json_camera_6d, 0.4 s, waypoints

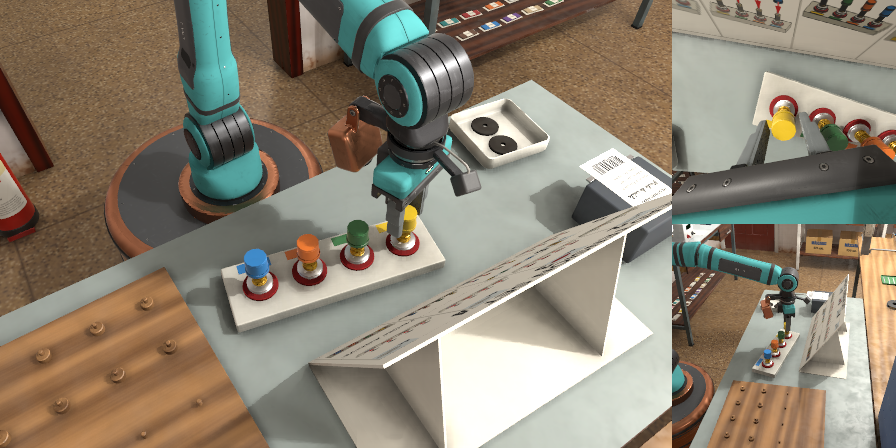R 97 -10 770, 1 65 76, -62 60 -50, 43. Camera 664, -1 -65 -76
{"arm": {"position": [0.097, -0.010, 0.770], "rotation": [0.781, 0.473, -0.407, -0.624, 0.600, -0.501], "gripper": 0.043}}

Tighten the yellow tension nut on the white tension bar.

{"arm": {"position": [0.097, -0.010, 0.770], "rotation": [0.967, 0.190, -0.168, -0.253, 0.741, -0.622], "gripper": 0.039}}
